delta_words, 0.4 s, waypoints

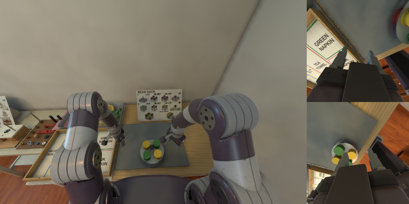R 123 638 302, 0 100 0, 64 0 -77, 60. L -236 732 362, 0 100 0, 74 0 -67, 64. Base. Camera 864, 0 69 72, 100 0 0

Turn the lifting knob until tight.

done
